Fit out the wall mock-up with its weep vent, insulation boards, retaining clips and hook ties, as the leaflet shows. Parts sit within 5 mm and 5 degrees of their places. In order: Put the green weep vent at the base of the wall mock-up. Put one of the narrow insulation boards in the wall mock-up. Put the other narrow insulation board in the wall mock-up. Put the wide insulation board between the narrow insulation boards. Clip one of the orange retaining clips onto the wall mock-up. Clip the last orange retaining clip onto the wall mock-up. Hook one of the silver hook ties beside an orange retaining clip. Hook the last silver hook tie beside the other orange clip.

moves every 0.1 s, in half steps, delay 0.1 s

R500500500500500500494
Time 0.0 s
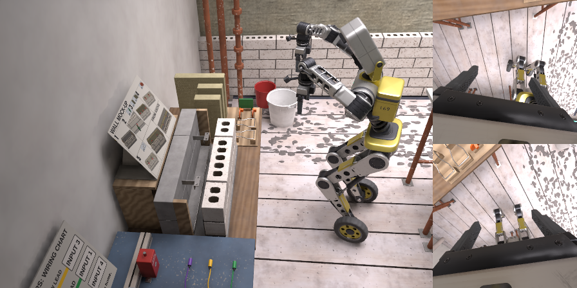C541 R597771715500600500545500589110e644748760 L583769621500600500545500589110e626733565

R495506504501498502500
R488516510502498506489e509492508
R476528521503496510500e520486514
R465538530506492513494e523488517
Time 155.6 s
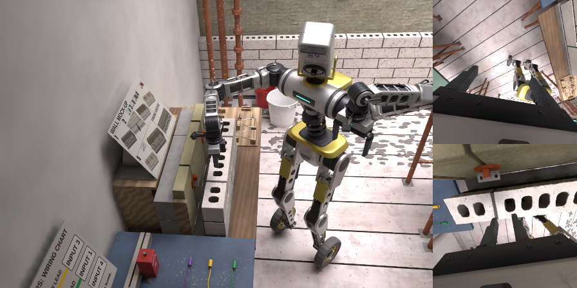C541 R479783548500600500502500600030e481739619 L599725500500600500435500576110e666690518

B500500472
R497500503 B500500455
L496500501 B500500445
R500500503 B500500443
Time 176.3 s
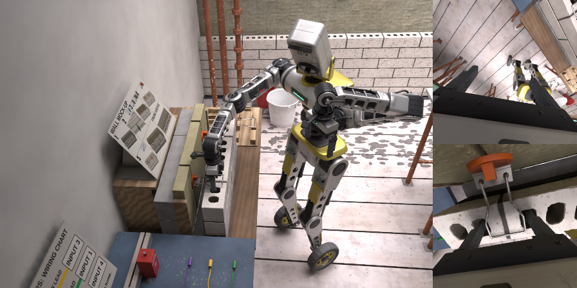C541 R476805541500600500511500599088e503747607 L573725503500600500455500589110e642690504

R500486500501500502500
R501470502
R502450506
R502438514500502500500
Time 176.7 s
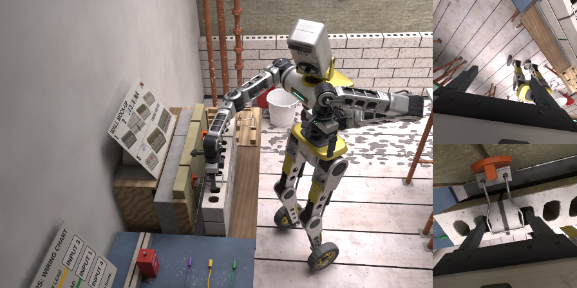C541 R476799541500600500511500599088e502744608 L573725503500600500455500589110e642690504

R507446542
R513462573500502500500
R513480589
R513492592
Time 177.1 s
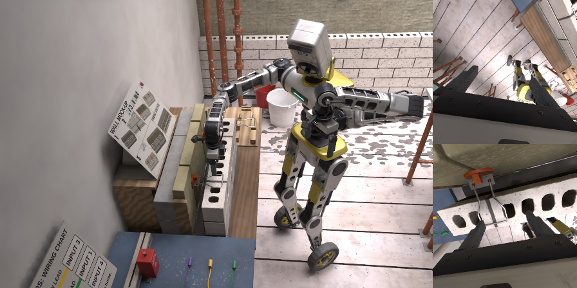C541 R478790552499600500512500599088e495742620 L573725503500600500455500589110e642690504

R514498591
R514498591
R513498592
R513500592
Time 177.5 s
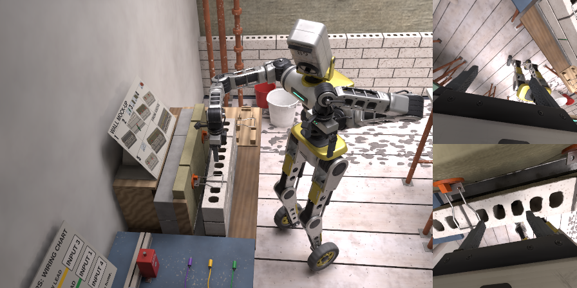C541 R480789572499600500512500599088e488743641 L573725503500600500455500589110e642690504

R511500593
R511498593
R513500592
R513500592502500499504
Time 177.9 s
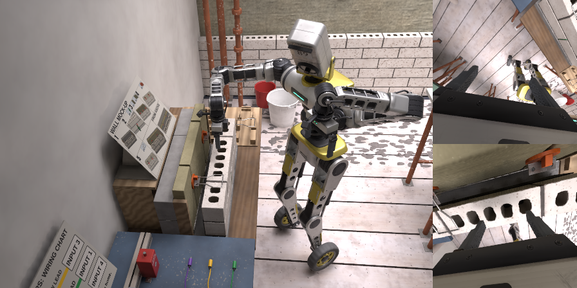C541 R483788595499600500513500599088e488744666 L573725503500600500455500589110e642690504

R511500593
R512500595502500499497
R514502596
R515502595
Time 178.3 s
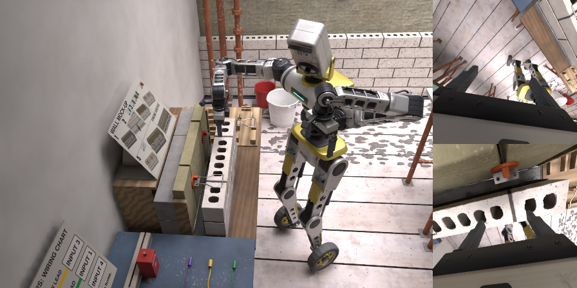C541 R485788613499600500512500599089e493744681 L573725503500600500455500589110e642690504

R513502592
R510500589
R510500589
R511500590
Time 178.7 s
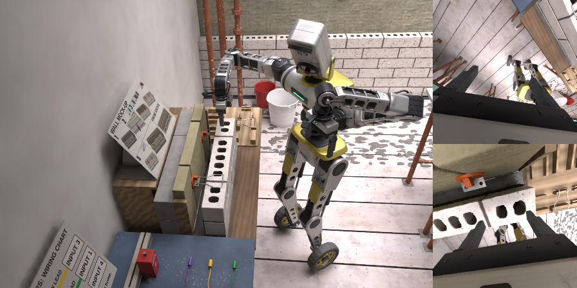C541 R488788636499600500512500599089e508740705 L573725503500600500455500589110e642690504

R514500591
R514500591500500500504
R514502591
R513502592
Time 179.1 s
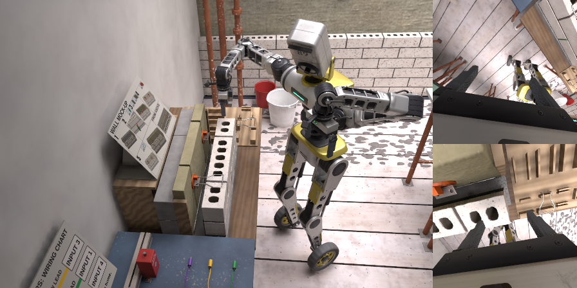C541 R491789656499600500512500599093e526735719 L573725503500600500455500589110e642690504

R513502592
R514504591
R522518584
R529534575e577482513
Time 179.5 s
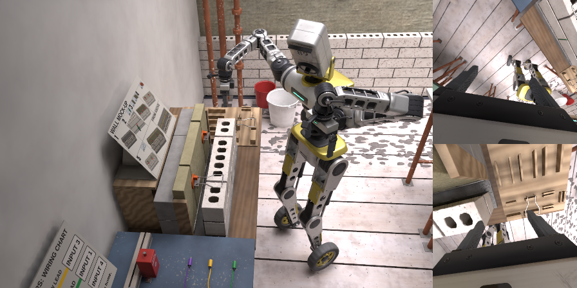C541 R493790673499600500512500599093e541730725 L573725503500600500455500589110e642690504

R539550564502500499503
R545560553
R549564545500500500495
R547566539
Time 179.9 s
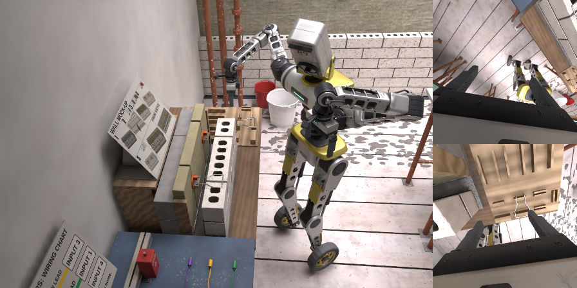C541 R502801687500600500512500599096e557725727 L573725503500600500455500589110e642689504

R547570536e529492497
R547572534
R543574529
R540576526
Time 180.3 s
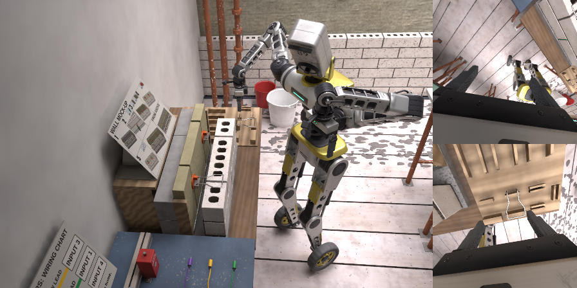C541 R512817695499600500512500599091e564722726 L573725503500600500455500589110e642690504

R538578523500500500504e484514503
R537578519
R533574514500500500497
R528566511e473526502
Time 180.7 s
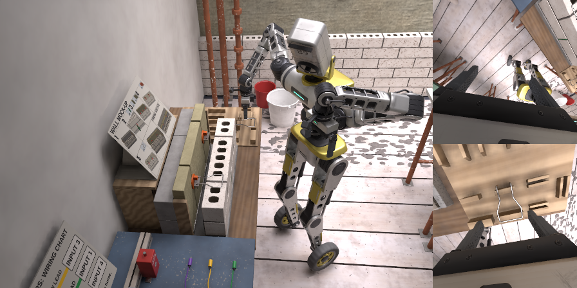C541 R521836700500600500512500599092e558725727 L573725503500600500455500589110e642689504

R518548506
R511530501e476510499
R506514500
hold
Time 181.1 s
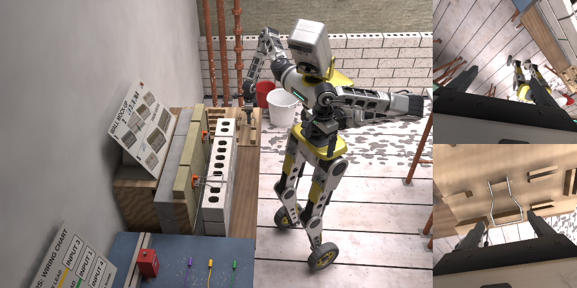C541 R524844701500600500512500599092e554728727 L573725503500600500455500589110e642690504

hold
R499500498
hold
R500500500
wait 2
R500504500
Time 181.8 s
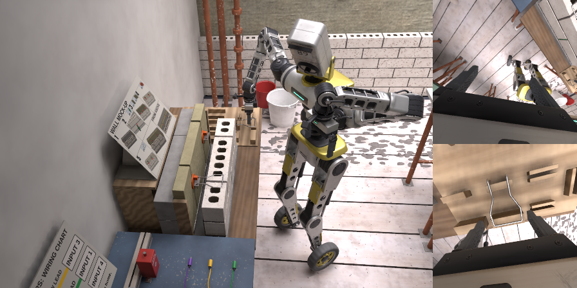C541 R524844701500600500512500599092e553729727 L573725503500600500455500589110e642690504

R500508500e482502497
R498514501
R498520501
R498524501e468508496
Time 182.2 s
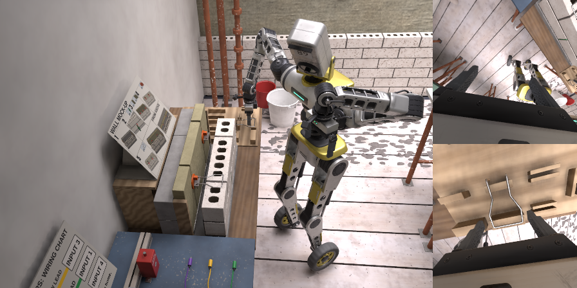C541 R524847701500600500512500599092e550730726 L573725503500600500455500589110e642690504

R501526502500500500503
R500524500
R499520498500500500496e475510495
R498514501
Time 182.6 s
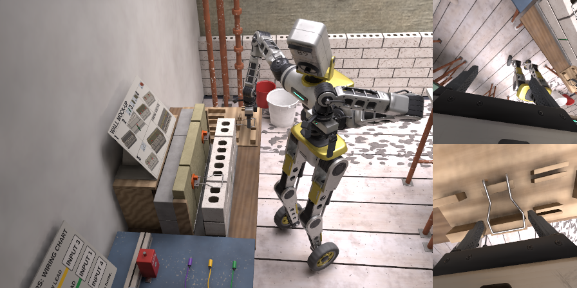C541 R524852701500600500512500599091e543732725 L573725503500600500455500589110e642690504

R501508502
R500504500e489500496
hold
hold
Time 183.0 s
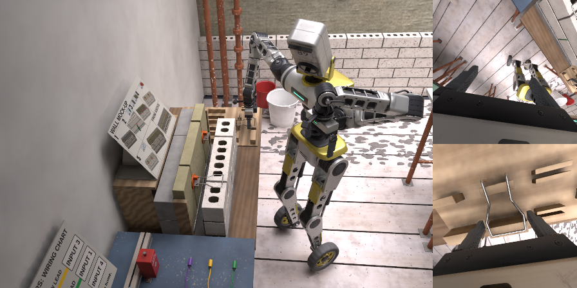C541 R524854701500600500512500599091e540732725 L573725503500600500455500589110e642690504

hold
hold
R501500502500500500492
hold
R500500500500500500492
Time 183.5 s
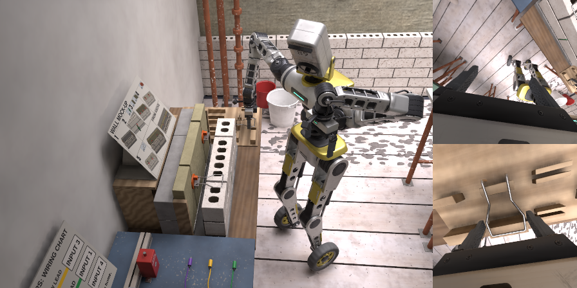C541 R524854701500600500512500599083e540732725 L573725503500600500455500589110e642690504

R500500500
hold
hold
R500500500500500500492
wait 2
R500486500
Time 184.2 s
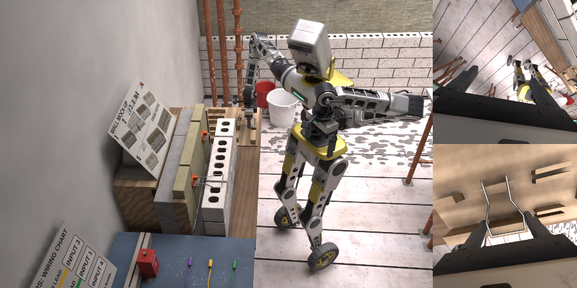C541 R524854701500600500512500599080e540732725 L573725503500600500455500589110e642690504

R498468501e514474501
R498450501
R497436500502502499500
R490426495
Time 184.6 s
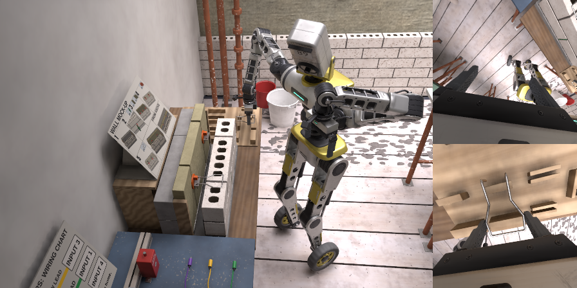C541 R523843701500600500513500599080e547724725 L573725503500600500455500589110e642690504

R484420490
R474418485e544458496
R466420482
R461424478
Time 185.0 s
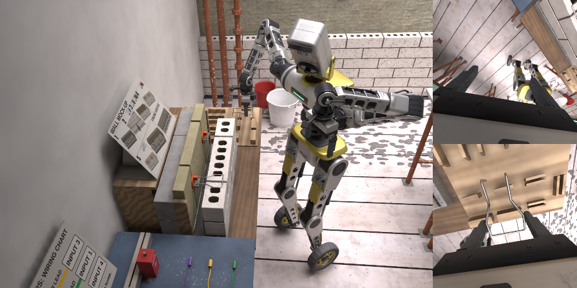C541 R519827699500600501513499599080e554716725 L573725503500600500455500589110e642689504

R458426478
R456428479e516494497
R455430478
R453434472
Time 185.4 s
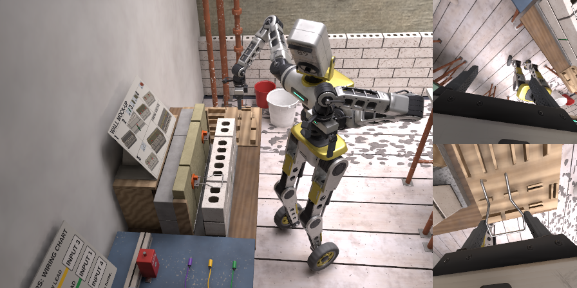C541 R509809693500600500513500599080e559713724 L573725503500600500455500589110e642690504

R450436469
R450438463
R454440458
R457446450
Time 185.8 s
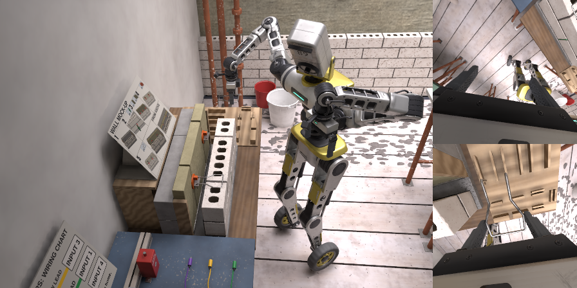C541 R500797687500600500513499599080e556714724 L573725503500600500455500589110e642690504

R461454439
R472470427
R482484421
R488490415
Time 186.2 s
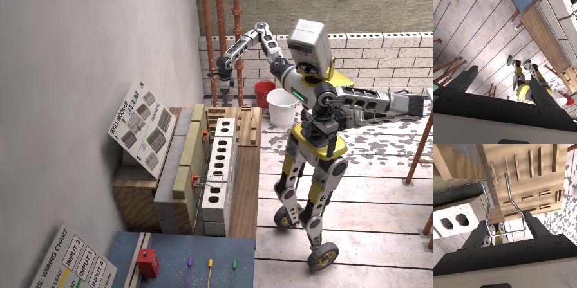C541 R493788672500600501513499599080e544721724 L573725503500600500455500589110e642690504

R490492414
R490494414
R490496414
R491498413e416560445
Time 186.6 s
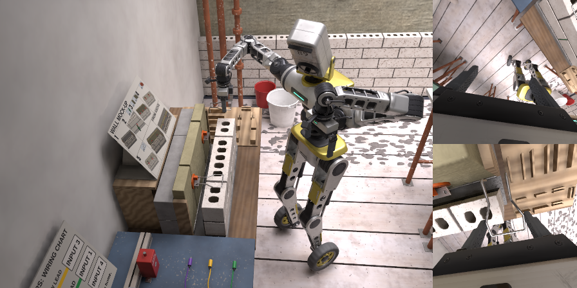C541 R491786653500600501513499599080e526734718 L573725503500600500455500589110e642690504

R490500414
R487502414
R487506414500498500500
R487508414e441532422
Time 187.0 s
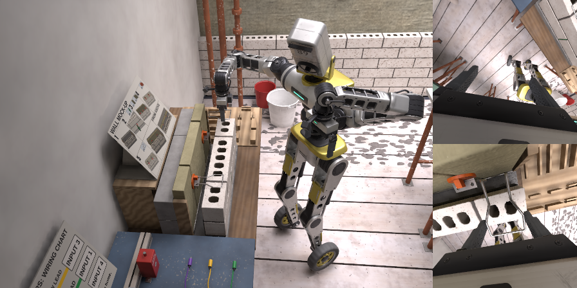C541 R488787634500600501513499599080e508747704 L573725503500600500455500589110e642689504

R488514418498498501500
R488526434e468516444
R490538454
R492536475
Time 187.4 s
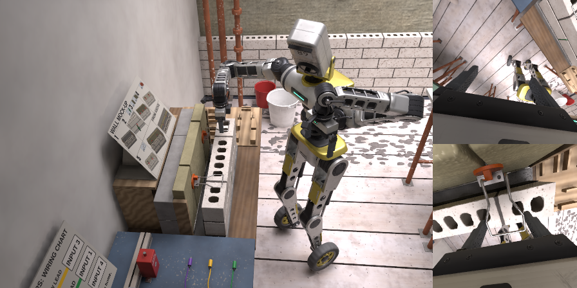C541 R486792617500600501512500599080e497753686 L573725503500600500455500589110e642690504

R495530491
R496516498
hold
hold
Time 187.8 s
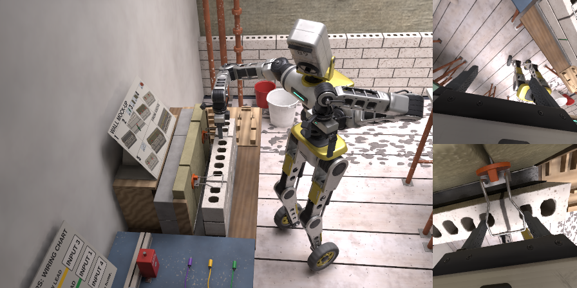C541 R485796616500600500512500599080e497755686 L573725503500600500455500589110e642690504

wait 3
R502500499
R503500500
R503500500
hold
R500502500
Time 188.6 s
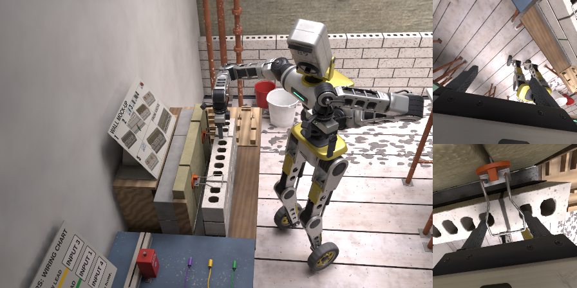C541 R485796616500600500512500599080e497755686 L573725503500600500455500589110e642690504

hold
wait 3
R502500499
R502502499
R500506500
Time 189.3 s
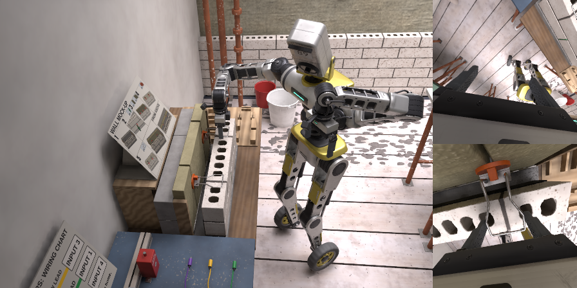C541 R485797616500600500512500599080e497755686 L573725503500600500455500589110e642690504

R500506500
R500506500
R500504500
R500504500
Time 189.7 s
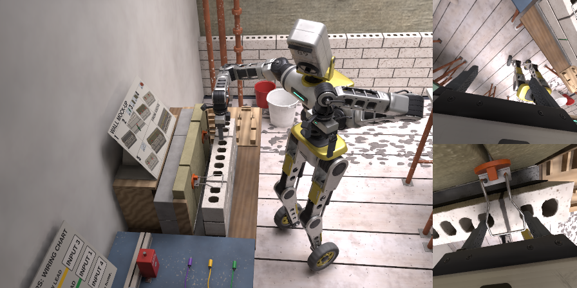C541 R485798616500600500512500599080e497756686 L573725503500600500455500589110e642690504

R500504500
hold
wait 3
R500502500
R500506500
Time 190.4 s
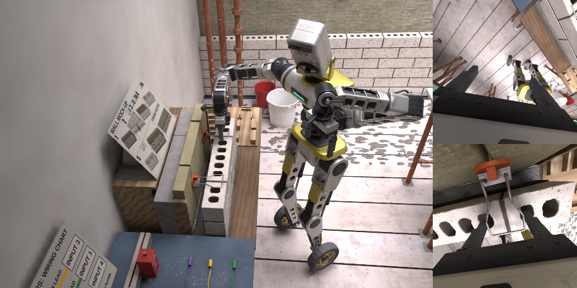C541 R485799616500600500512500599080e497756686 L573725503500600500455500589110e642690504

R500510500
R500512500
R500514500
R500514500
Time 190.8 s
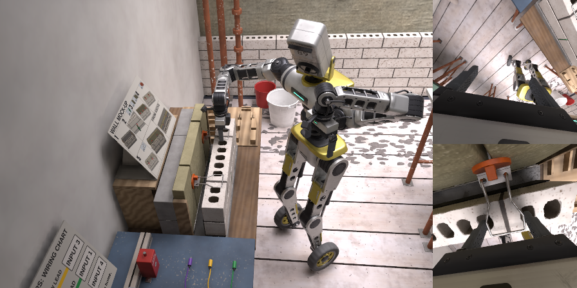C541 R485801616500600500512500599080e498757686 L573725503500600500455500589110e642690504

R500514500
R500514500
R500510500
R500506500
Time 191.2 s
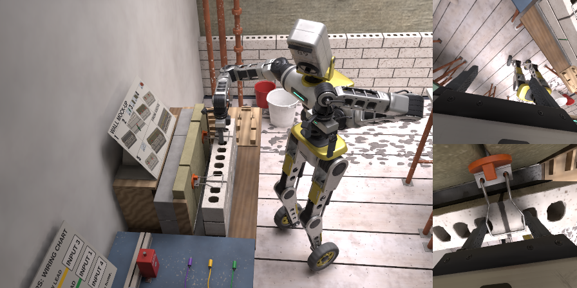C541 R485804616500600500512500599080e498758686 L573725503500600500455500589110e642690504

hold
hold
hold
R500506500500500500514
R500506500500500500508
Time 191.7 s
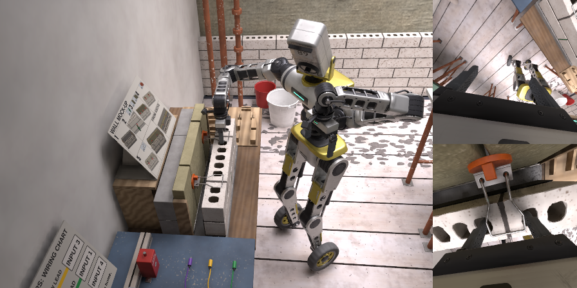C541 R485805616500600500512500599094e498758686 L573725503500600500455500589110e642690504

R500502500
hold
hold
hold
R500488500
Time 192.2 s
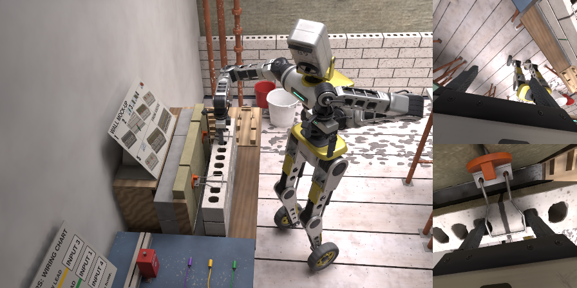C541 R485805616500600500512500599088e498758686 L573725503500600500455500589110e642690504

R498474501
R498454501
R501442504502500499500
R504438520
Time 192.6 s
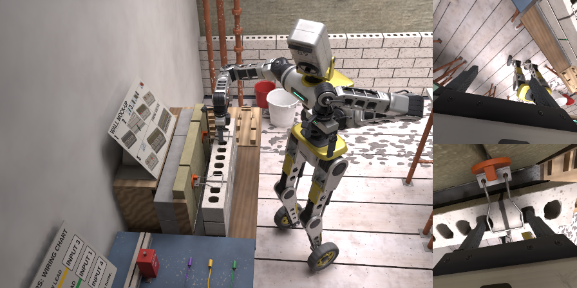C541 R485797616500600500512500599088e497755686 L573725503500600500455500589110e642690504

R508442540500500500503
R510452558
R509466569502502499503
R508476574
